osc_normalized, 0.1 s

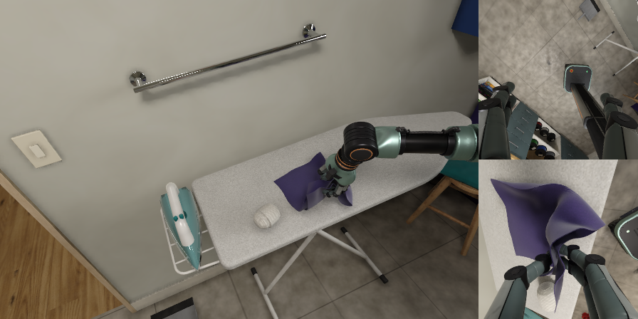R 399 -433 969, 25 -18 -95, -78 55 -31, 0, tips 0 -11 146, 12 4 147, -12 5 148. L 314 326 1340, 0 0 -100, 0 -100 0, 126, tips 0 75 145, 12 -74 147, -12 -74 147. Camera 352 158 1635, 36 -64 -68, -92 -39 -11

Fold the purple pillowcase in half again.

[0.000, 0.000, 0.000, 0.000, 0.000, 0.000, 1.00, 0.000, 0.000, 0.000, 0.000, 0.000, 0.000, 0.000, 0.000, 0.000, 0.000, 0.000, 0.000, 0.000, 0.000, 0.000, -1.00, 0.000, 0.000, 0.000, 0.000, 0.000, 0.000, 0.000, 0.000, 0.000]
